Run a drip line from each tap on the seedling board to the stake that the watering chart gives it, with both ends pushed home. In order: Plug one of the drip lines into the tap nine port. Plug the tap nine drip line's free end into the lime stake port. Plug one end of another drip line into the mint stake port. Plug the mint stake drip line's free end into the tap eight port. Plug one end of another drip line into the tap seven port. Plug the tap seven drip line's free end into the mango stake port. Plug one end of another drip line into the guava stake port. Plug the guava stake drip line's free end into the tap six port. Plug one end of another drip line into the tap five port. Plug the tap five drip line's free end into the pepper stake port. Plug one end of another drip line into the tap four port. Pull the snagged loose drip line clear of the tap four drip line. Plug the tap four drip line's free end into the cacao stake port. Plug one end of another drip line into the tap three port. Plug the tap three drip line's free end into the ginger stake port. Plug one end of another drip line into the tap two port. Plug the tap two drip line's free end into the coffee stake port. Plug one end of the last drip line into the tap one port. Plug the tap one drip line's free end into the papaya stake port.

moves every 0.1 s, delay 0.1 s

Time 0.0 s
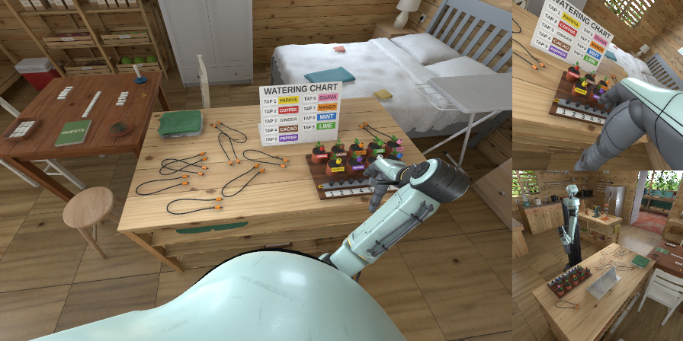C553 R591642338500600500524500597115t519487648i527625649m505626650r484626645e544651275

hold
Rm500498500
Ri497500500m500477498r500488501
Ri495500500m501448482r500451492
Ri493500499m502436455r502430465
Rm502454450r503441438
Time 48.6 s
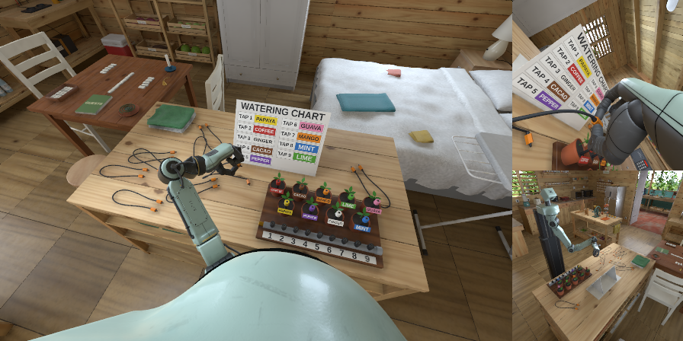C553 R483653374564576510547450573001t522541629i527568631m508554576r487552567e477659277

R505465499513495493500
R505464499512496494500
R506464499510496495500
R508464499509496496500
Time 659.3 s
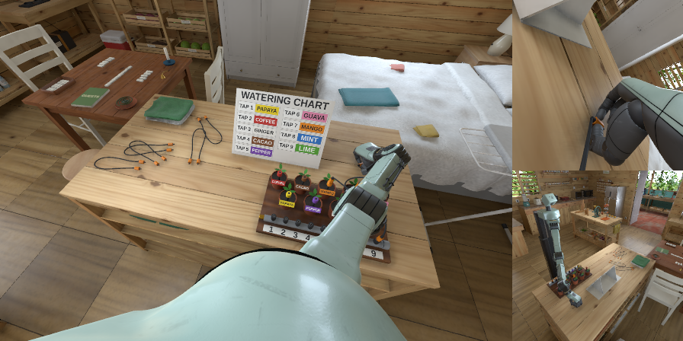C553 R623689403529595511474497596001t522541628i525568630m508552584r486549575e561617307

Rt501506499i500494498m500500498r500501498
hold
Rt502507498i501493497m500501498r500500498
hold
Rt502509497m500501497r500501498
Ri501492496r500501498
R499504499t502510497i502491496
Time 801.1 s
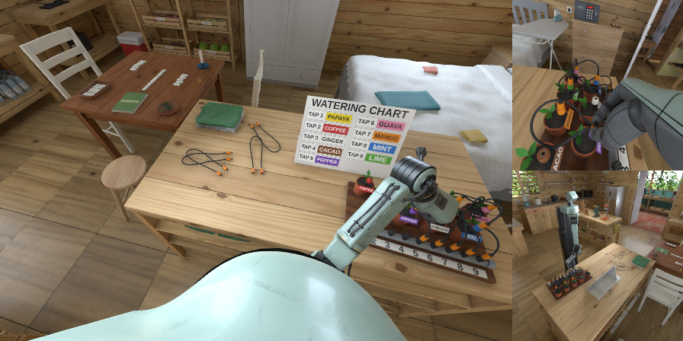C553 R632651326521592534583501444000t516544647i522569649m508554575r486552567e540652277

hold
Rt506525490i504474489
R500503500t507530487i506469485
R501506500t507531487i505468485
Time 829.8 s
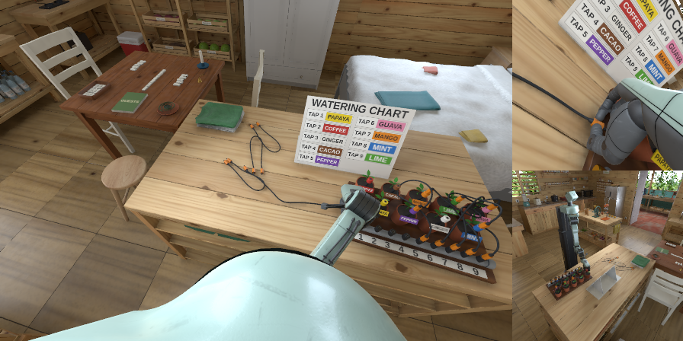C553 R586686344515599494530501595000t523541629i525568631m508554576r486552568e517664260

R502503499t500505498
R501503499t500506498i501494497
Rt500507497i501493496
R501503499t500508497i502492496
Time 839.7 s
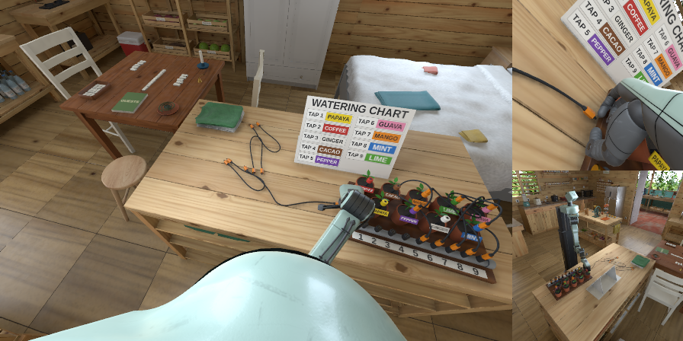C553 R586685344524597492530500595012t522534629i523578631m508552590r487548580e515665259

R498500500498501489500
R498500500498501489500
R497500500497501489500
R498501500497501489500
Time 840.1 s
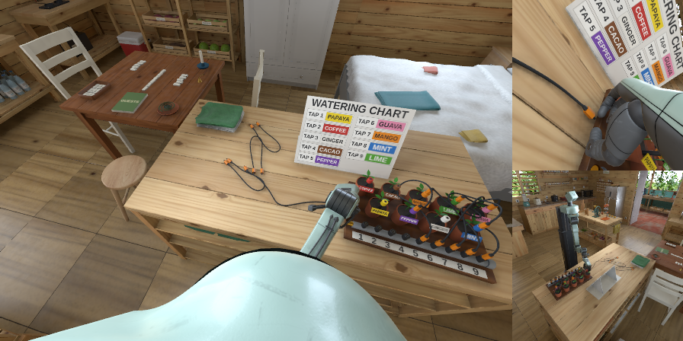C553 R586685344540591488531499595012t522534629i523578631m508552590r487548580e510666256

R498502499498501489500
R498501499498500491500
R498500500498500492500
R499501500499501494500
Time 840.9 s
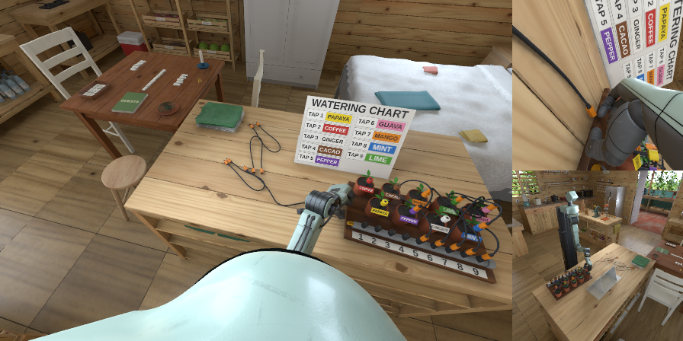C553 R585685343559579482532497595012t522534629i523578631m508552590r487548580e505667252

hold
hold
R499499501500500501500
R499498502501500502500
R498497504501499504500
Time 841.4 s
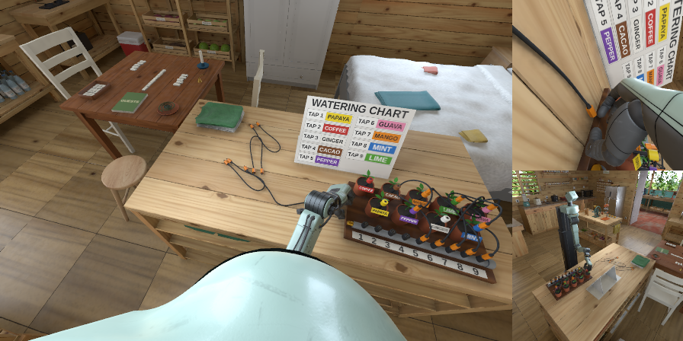C553 R585685344558579482532497595012t522534629i523578631m508552590r487548580e505667252

R498497505501499505500
R497498506502500506500
R497500506503500507500
R497502506503499507500
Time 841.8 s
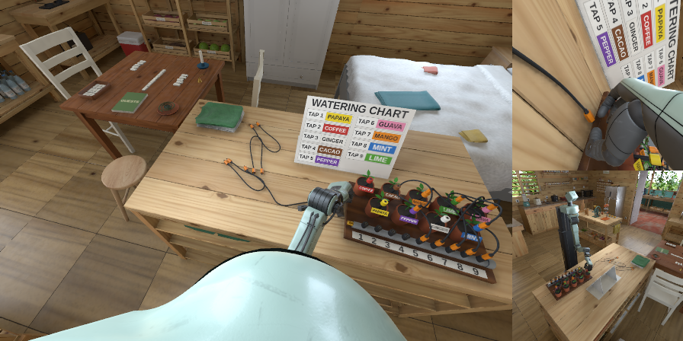C553 R584684346553584485532497595012t522534629i523578631m508552590r487548580e507666255

R497504506502499506500
R497505504501499504500
R498505502
R500505501
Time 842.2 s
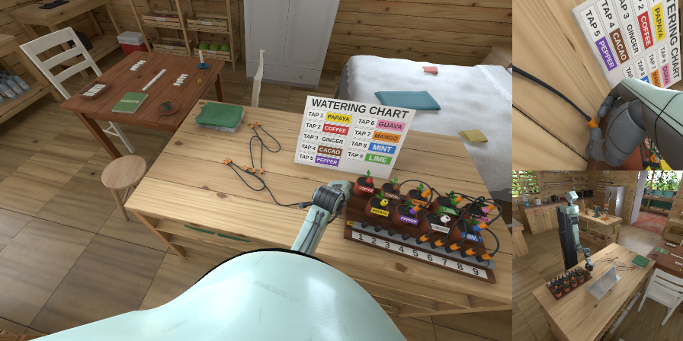C553 R582685349546588488531497595012t522534629i523578631m508552590r487548580e508666256

R500504500
R500502500
hold
hold
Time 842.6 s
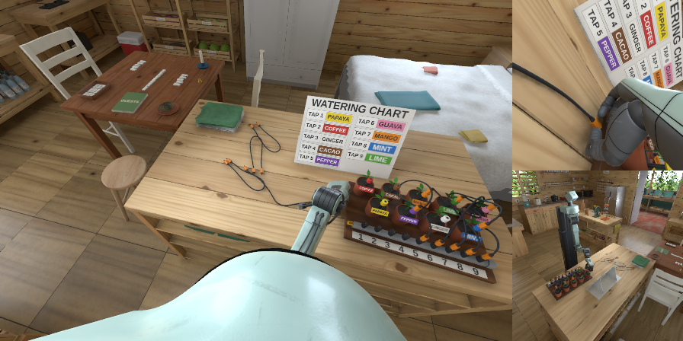C553 R582687349545588488531497595012t522534629i523578631m508552590r487548580e508666256

hold
R500501500
R500503500
R500503500
R500503500
hold
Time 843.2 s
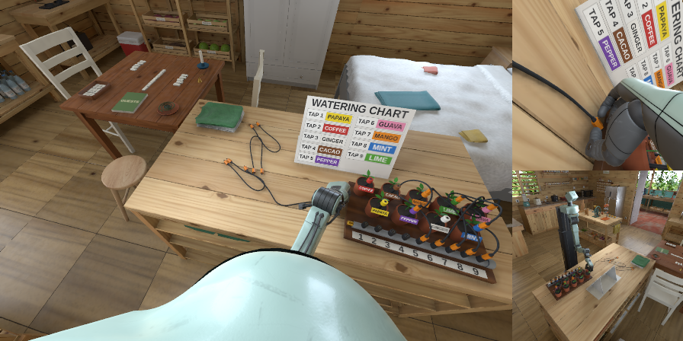C553 R582688349545588488531497595012t522534629i523578631m508552590r487548580e508666256

R500502500
hold
R500501500
R500501500
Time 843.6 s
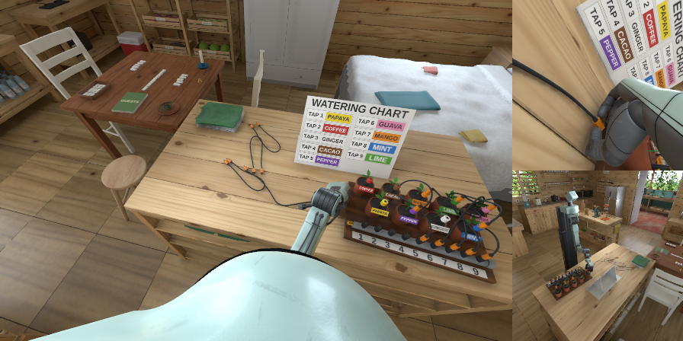C553 R582689349545588488531497595012t522534629i523578631m508552590r487548580e508666256

hold
R500501500t501500500
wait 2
R500501500t500502500i500497500
Rt500504500i500495500
hold
Ri501495500
Rt500502500i500495500
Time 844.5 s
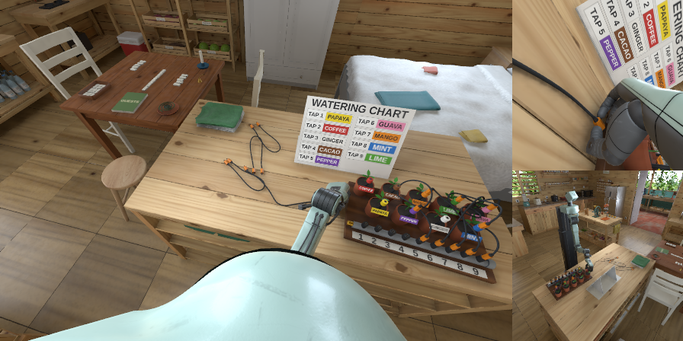C553 R582689349545588488531497595007t522538628i524575630m508552590r487548580e508666255

hold
Rt500502500i500495500
Rt500499500i500500501
Rt500500499i500499499m500500499r500500499
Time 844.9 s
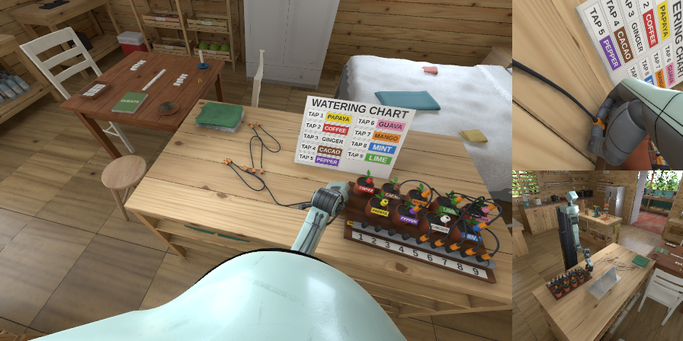C553 R582689349545588489531496595003t522539629i524571631m508552590r487548580e508666255

Rt501503498i501497498m500500496r500500497
Rr500500496
Rt501504499i501496499m500500496r500500496
Rm500500496r500500496
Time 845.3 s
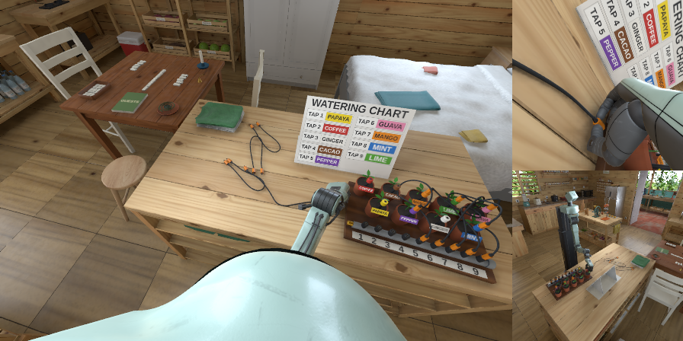C553 R582689349545588488531497595002t522540628i525570629m508552586r487548577e508666255

Rm500500496r500500497
Rt501507497i501493497m500500496r500501497
R500499500t501513494i502488494m500500496r500501497
R500497499t502515493i503486493m500500496r500501497
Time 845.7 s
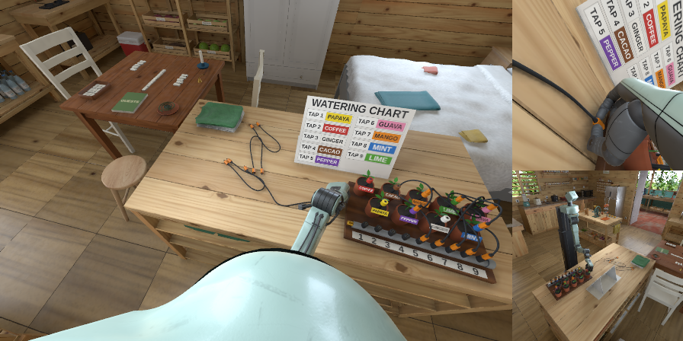C553 R582689349545588488531497595001t522540628i525569630m508552581r487549573e508666255

R500494500t502514494i502488494r500501497
R500491500t501509496i499492496m500501497r500501497
R500489501t502506498i497495498r500501498
R500491501m500501498r500502498
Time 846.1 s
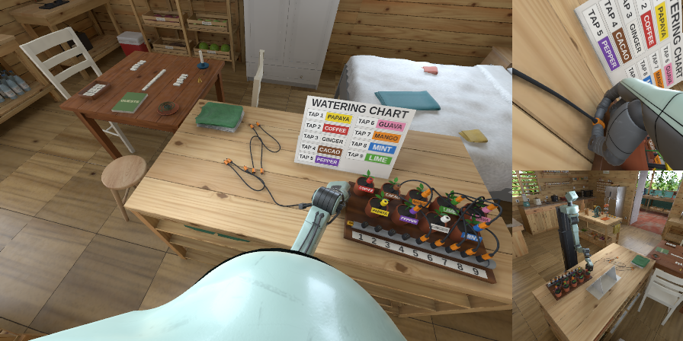C553 R582686349545588488531497595000t522541628i526568630m508553577r487550569e508666256

hold
R500499500t501507497
hold
hold
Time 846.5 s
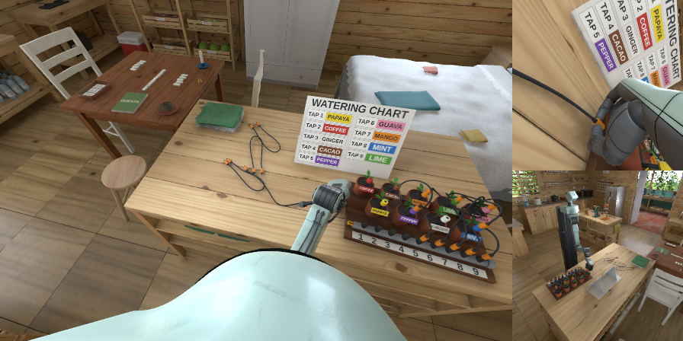C553 R582684349545588488531497595001t522541629i525568630m508554575r487552567e509666257

R500498499501502501500t501510496i501492496r500500501
R500497499503504501500t501510495i501491495
R500496498504506501500t502511495i502490495
R499495497505508502500
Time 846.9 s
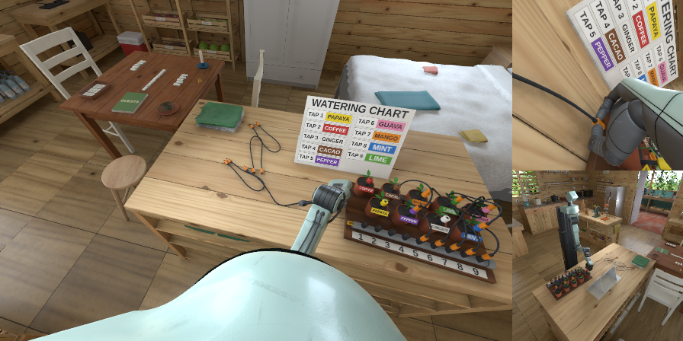C553 R582683349544589489535494594001t522541629i524568630m508554575r487552568e509666257

R498493497506511503500
R498492496507512503500
R498492496507512503500t502513494i501489495
R498492495508513504500t502512494i501490495r500500499
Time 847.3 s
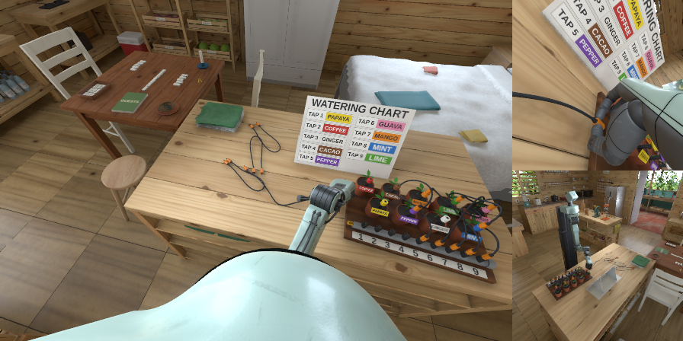C553 R581680347538592491550487586001t522541629i525568630m508554575r487552568e508666256

R499492495508513503500t502513494i501489495
R499492496508513503500t503515493i503487493
R498492496508512503500t503517492i503485492
R498492495509512503500t503519490i503483490
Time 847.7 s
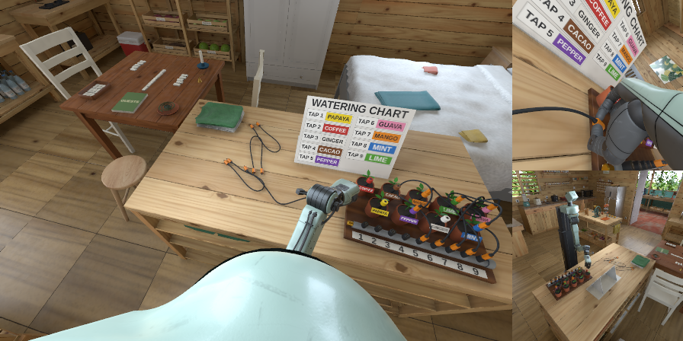C553 R580677345532595496567480572001t522541629i526568630m508554575r487552567e507666255

R499493495509512502500t503515492i501486492
R499493494508512502500t502512494i500489494m500501499
R500493493509513502500t502511495i498490495m500501500
R500493493509512502500t503511495
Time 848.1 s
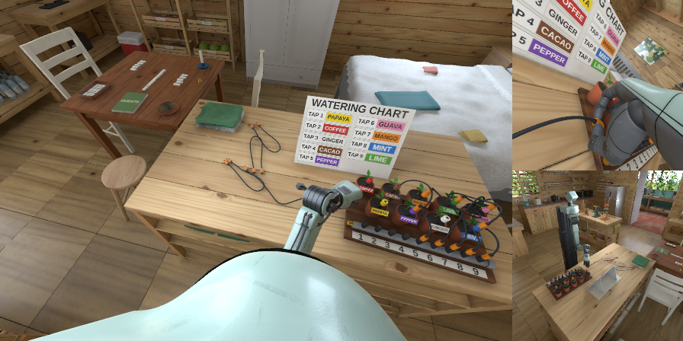C553 R580673343529596504579474555001t521541628i527568631m508554575r487552567e505667253

R499494493509512502500t504513493i502488493m500500501
R499494493509512502500i502489494
R500494493509512502500t503511495i502490495
R500494492509512502500
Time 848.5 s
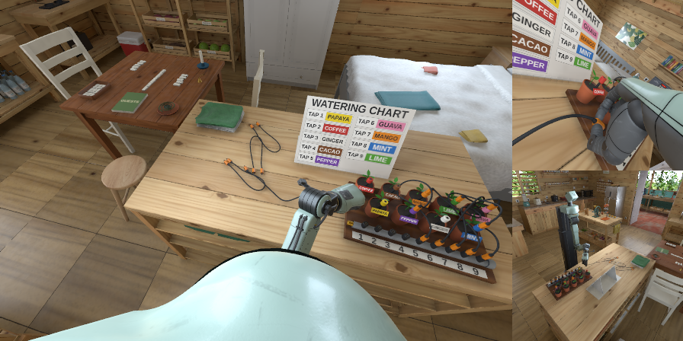C553 R579671340527595513589470535001t523541629i525568631m508555576r487552567e504667250

R500494492509512502500
R500494492509512501500
R500495492509512501500
R500495493510511501500
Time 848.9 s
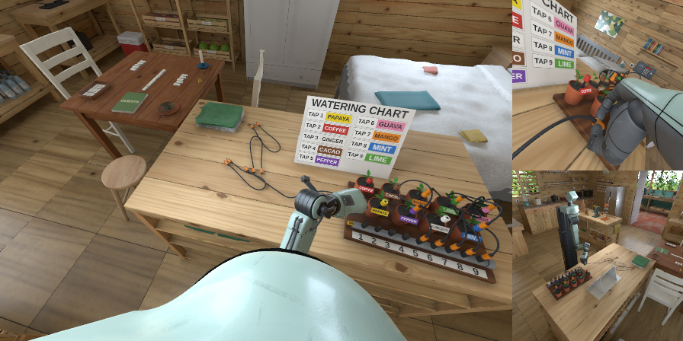C553 R579668336528593522594468513001t523541629i525568631m508555576r487552567e503667248

R501494493510511501500
R500494492510511501500
R500495492510511500500
R500495492510512500500
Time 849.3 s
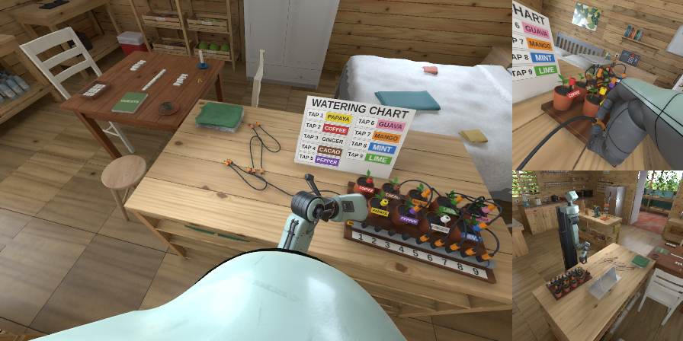C553 R579666333532590531595469492001t523541629i525568631m508555576r487552567e502667246

R500495492510512500500
R501495492510511500500
R501496493511511500500
R502496494511511499500
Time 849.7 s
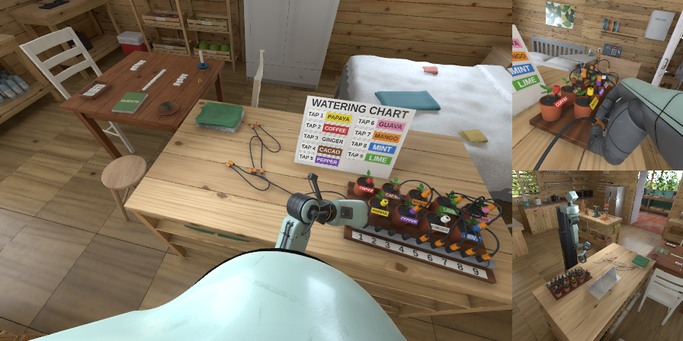C553 R580663329538584539591472470001t523541629i525568631m508555576r487552567e501667244

R503497494510511499500
R504498494510511499500
R506498494510512499500
R507499494510512498500
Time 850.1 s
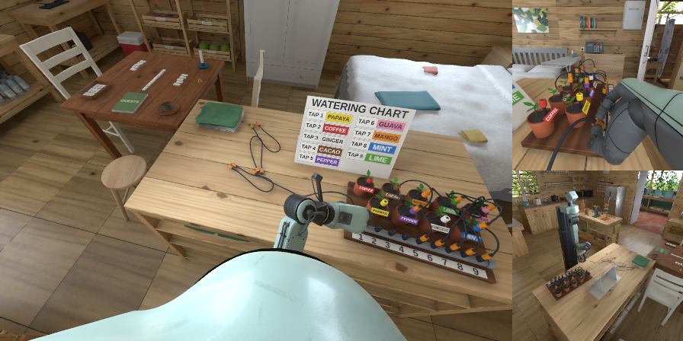C553 R582662327547576545584477451001t523541629i525568631m508555576r487552567e500667243

R506499495510511498500
R506499496509511498500
R507499496509511497500
R506500496510511497500
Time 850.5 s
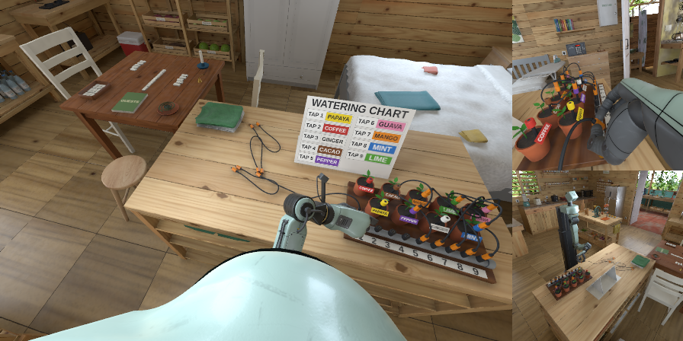C553 R585661325557567547573483434001t523541629i525568631m508555576r487552567e500667244

R506499495510511497500
R506499495510511496500
R506499496510511496500
R506499496510511495500
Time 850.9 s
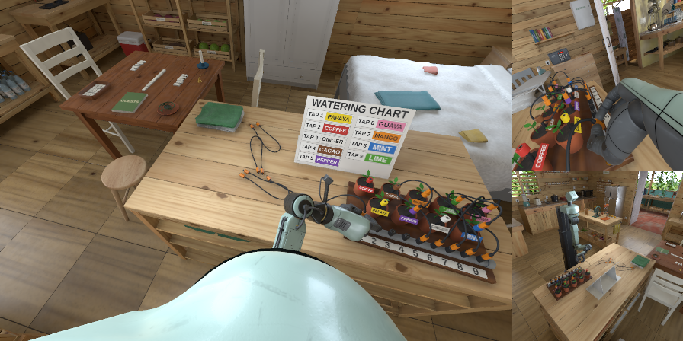C553 R588660323569556546560491421001t523541629i525568631m508555576r487552567e501667245

R507498496510511495500
R507499496509511495500
R506499496508509495500
R504499497507507496500
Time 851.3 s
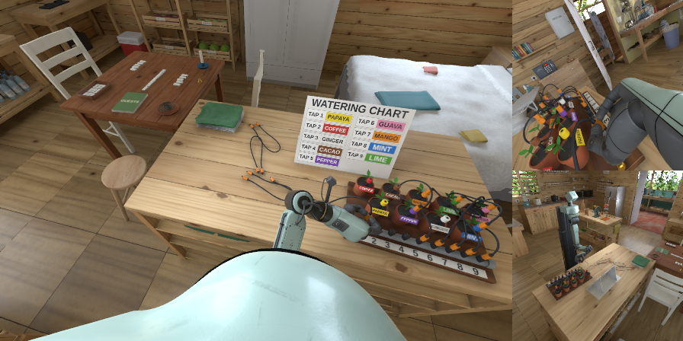C553 R591659321580544541546499411001t523541629i525568631m508555576r487552567e502667248

R503499498505506497500
R503500498503504498500
R502500499502502499500
hold
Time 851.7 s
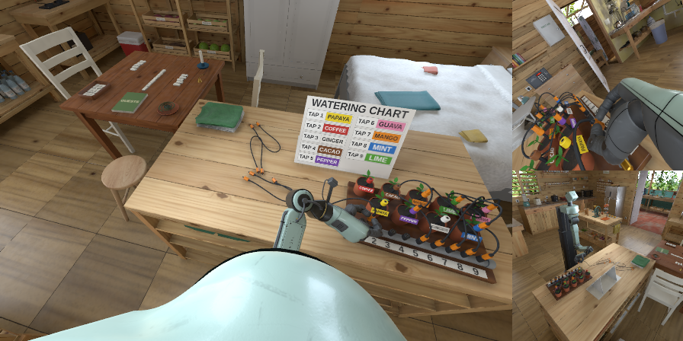C553 R593659319585537538539504408001t523541629i525568631m508555576r487552567e503667250

hold
hold
hold
hold
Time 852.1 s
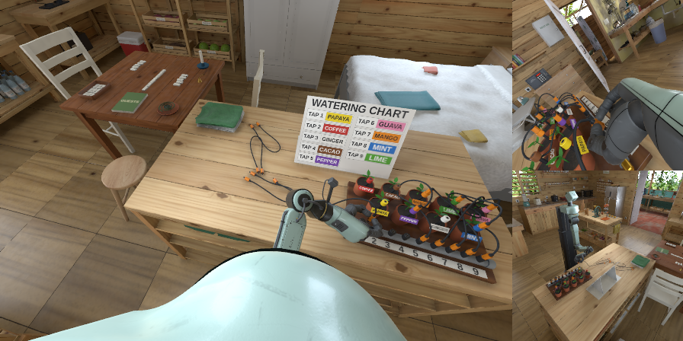C553 R593659319585537538539504408001t523541629i525568631m508555576r487552567e503667250

hold
hold
hold
hold
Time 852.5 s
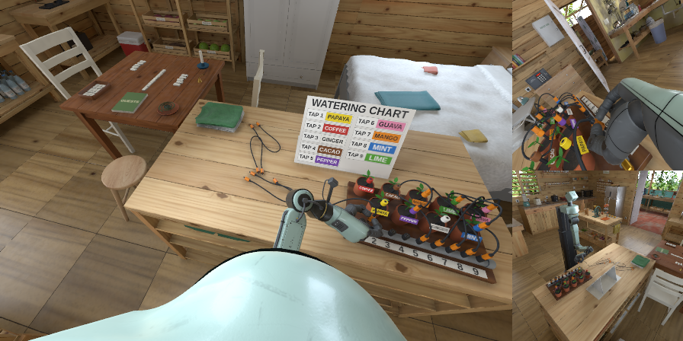C553 R593659319585537538539504408001t523541629i525568631m508555576r487552567e503667250

R502501499500499500500
R504501497501498499500
R507501495501498499500t501510495i501492495
R510502494501497498500
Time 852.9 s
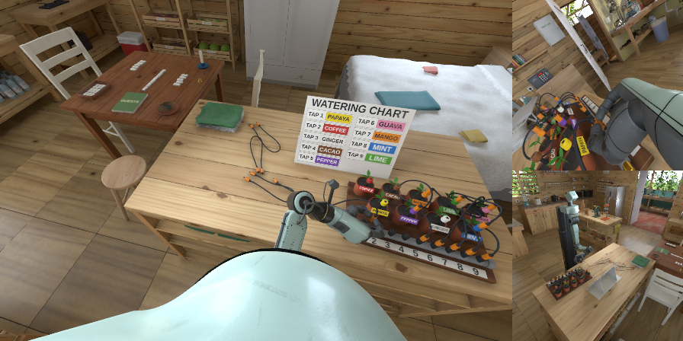C553 R594659319584536540541504409001t523541629i525568631m508555576r487552567e502667249

R512503492501496498500t501509495
R513504491501496498500t502510495i502491495
R514503490502496497500t502512494i502489494
R515503490502496497500t502514493i503487492
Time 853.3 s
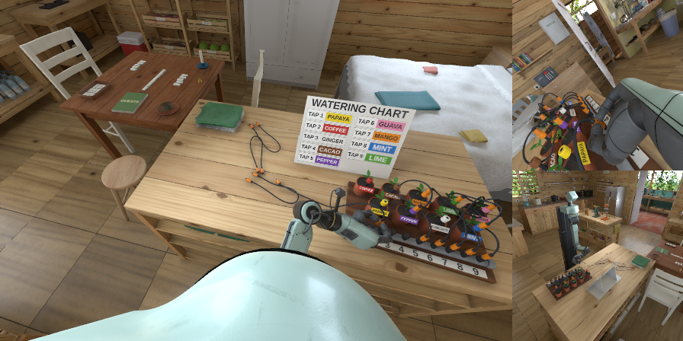C553 R600660316583533545546504411001t523541629i525568631m508555576r487552567e501667244

R515503491502496497500t502515492i503486491
R515503493502496498500t502517491i503484490
R516504494502496498500t502519490i501482489
R517504495503496497500
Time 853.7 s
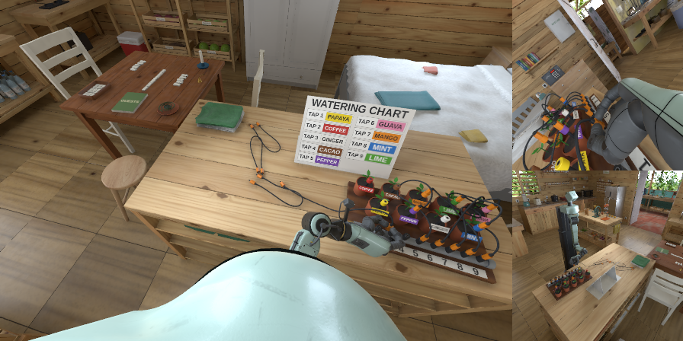C553 R607662312581528551552505415000t523542629i526568631m508555576r487552567e498667240

R517504495503496498500i503483489
R516505496502497498500
R517505497502497498500
R517504497503496498500
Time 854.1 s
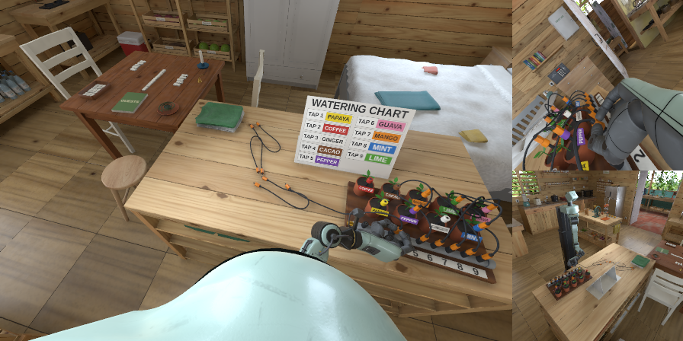C553 R614664311579524557557506418000t522542629i525568631m508555576r487552567e497667239

R517504498503496498500
R517504498503497498500
R517504500503496498500
R516505501503496498500
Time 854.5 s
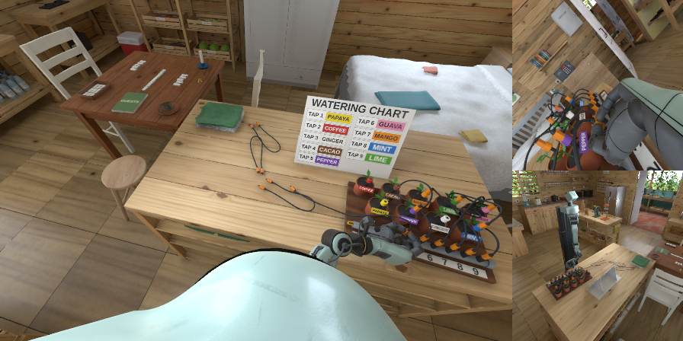C553 R622665310576518563562508422000t522542629i525568631m508555576r487552567e497667240

R514505501503497499500
R511504501502497499500
R508503501501497499500t503517491i503484490
R506502501t503512494i503488493m500500499
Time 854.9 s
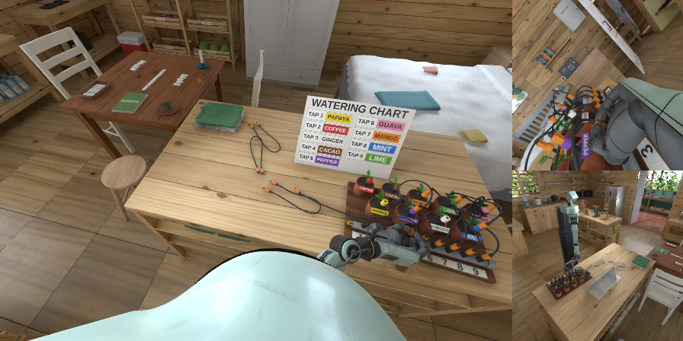C553 R628667311572514567567509426000t522542629i525568631m508555576r487552567e499667242

R503501500501500500500t502509495i501491494
Rt501508496i500492495
R500500500
R500500500m500500501
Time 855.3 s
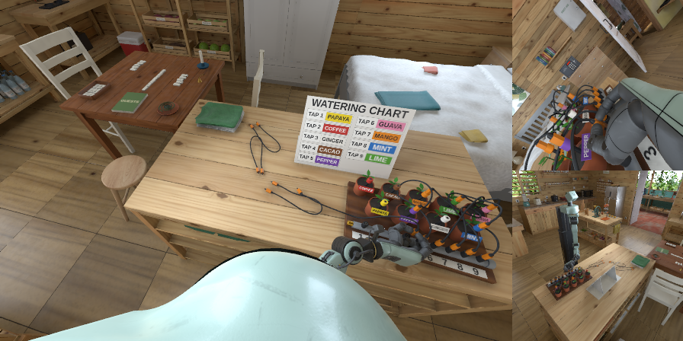C553 R629667311572513568567510427001t523542629i525568631m508555575r487552567e499667242

hold
hold
hold
hold
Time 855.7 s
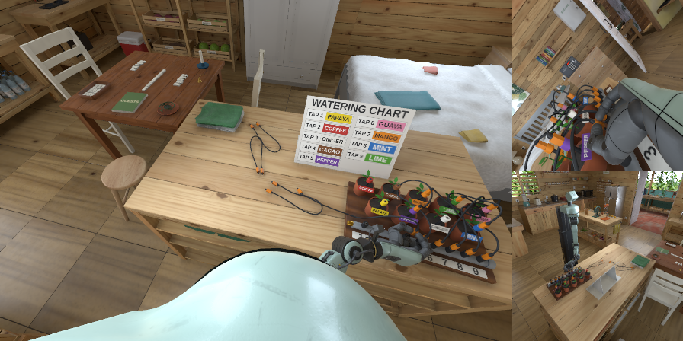C553 R629667311572513568567510427001t523542629i525568631m508555576r487552567e499667242

hold
hold
hold
R500500501501500499500
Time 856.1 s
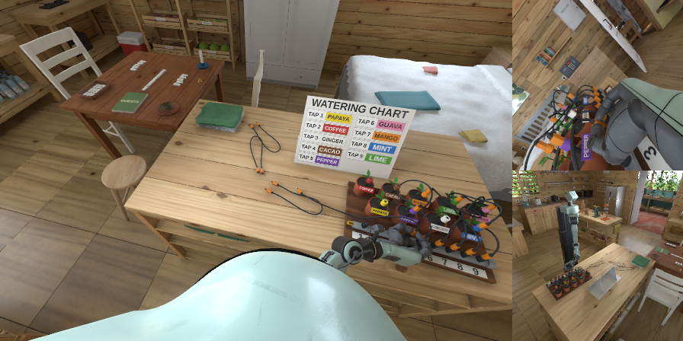C553 R629667311572513568567510427001t523542629i525568631m508555576r487552567e500667242

R500501501502500498500
R499503500502500497500
R499504500502500496500
R500504501502499497500
